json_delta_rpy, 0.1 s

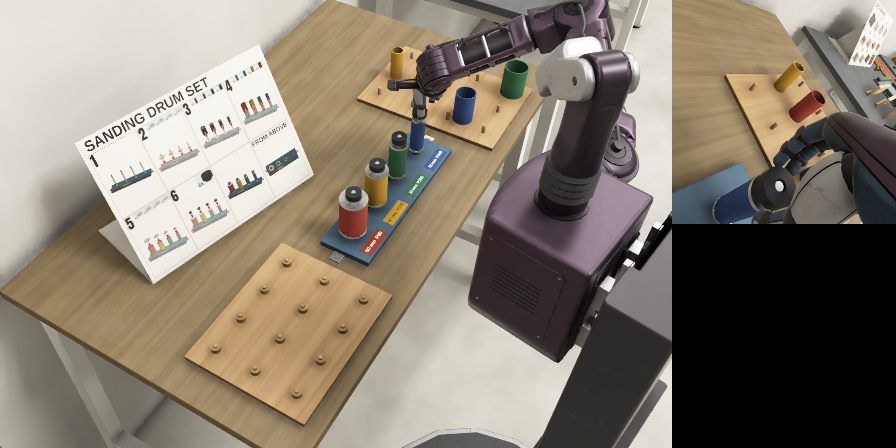R 505 -358 120, -1 1 -100, 62 -78 -2, 39, tips 13 13 104, 20 64 105, 5 65 106, -9 34 54, -19 34 48. Base. Camera -155 659 1107, 44 -50 -74, -75 -66 0

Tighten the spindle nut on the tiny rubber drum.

{"arm": {"position": {"x": -0.2, "y": -0.7, "z": 0.8}, "rotation": {"roll": -0.2, "pitch": -0.4, "yaw": 10.3}}}
